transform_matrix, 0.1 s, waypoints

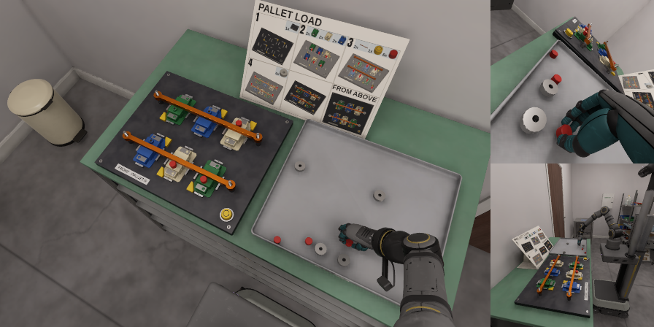R 421 -78 28, 0 0 -100, 26 96 0, 12, tips 12 27 104, 20 51 106, 5 52 105. Base. Camera 162 25 869, 36 26 -90, 47 -88 -7
matrix: -0.964 0.265 -0.003 0.421 0.265 0.964 0.001 -0.078 0.003 0.001 -1.000 0.028; gripper: 0.012; thumb: 0.012 0.027 0.104; index: 0.020 0.051 0.106; middle: 0.005 0.052 0.105
base: 0.000 0.000 0.000

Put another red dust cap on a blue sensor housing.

matrix: -0.966 0.257 -0.002 0.421 0.257 0.966 0.000 -0.079 0.002 -0.001 -1.000 0.046; gripper: 0.000; thumb: 0.013 0.037 0.101; index: 0.019 0.045 0.104; middle: 0.005 0.048 0.104
base: 0.000 -0.001 0.000
